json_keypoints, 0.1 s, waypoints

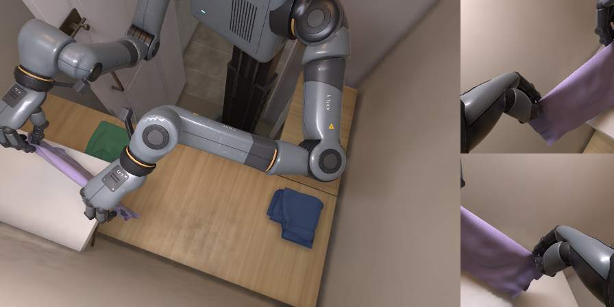R 654 -135 1336, 35 5 -94, 94 1 35, 0, tips 17 44 121, 25 58 124, 6 58 124, -13 53 121. L 648 86 1335, 34 -6 -94, -93 9 -34, 0, tips 18 -44 121, 25 -58 125, 6 -57 124, -13 -53 121. Base. Camera 574 307 1887, -31 -14 -94, -61 79 8
{"right": {"points": [612.4, -140.3, 1448.4, 644.7, -134.9, 1332.5, 663.4, -134.7, 1339.5], "thumb": [17.3, 44.4, 120.7], "index": [24.5, 58.1, 124.3], "middle": [5.6, 58.4, 123.9], "ring": [-13.1, 53.2, 121.0]}, "left": {"points": [606.9, 93.5, 1447.4, 638.2, 87.0, 1331.3, 656.9, 85.2, 1338.2], "thumb": [17.7, -43.7, 120.7], "index": [24.5, -58.2, 124.6], "middle": [5.6, -57.4, 123.8], "ring": [-13.1, -52.9, 121.1]}, "base": [0.0, 0.0, 0.000]}

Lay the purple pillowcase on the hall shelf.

{"right": {"points": [613.8, -145.2, 1448.3, 646.1, -139.7, 1332.4, 664.9, -139.5, 1339.4], "thumb": [19.7, 60.4, 113.5], "index": [23.6, 43.7, 118.4], "middle": [5.6, 52.7, 121.8], "ring": [-13.2, 53.1, 121.0]}, "left": {"points": [607.8, 89.3, 1448.2, 638.3, 83.1, 1331.8, 657.4, 81.1, 1338.7], "thumb": [20.0, -59.9, 113.5], "index": [23.6, -43.7, 119.2], "middle": [5.6, -51.4, 121.0], "ring": [-13.2, -52.8, 121.1]}, "base": [-0.2, 0.0, -0.001]}
